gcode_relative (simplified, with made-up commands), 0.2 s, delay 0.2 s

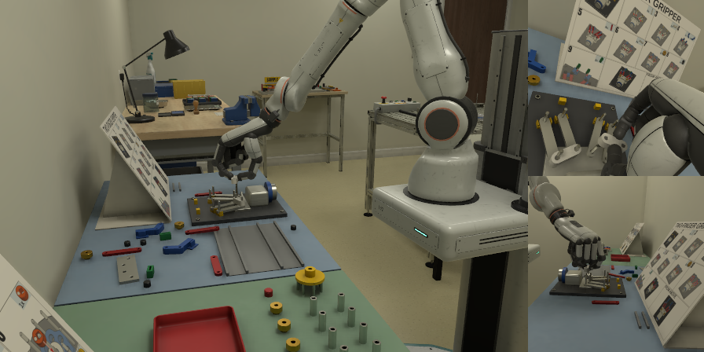R 481 -352 894, 12 3 -99, 83 -55 8, 2, tips 25 50 154, 26 82 156, 9 64 89, -15 61 80, -32 60 72. Base. Camera 765 870 1264, -28 -92 -28, -96 30 -2

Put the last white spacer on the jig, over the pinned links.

G91 G1 X-0.1 Y-0.5 Z-2.6 A0.0 B-0.3 C-0.3 S0.5
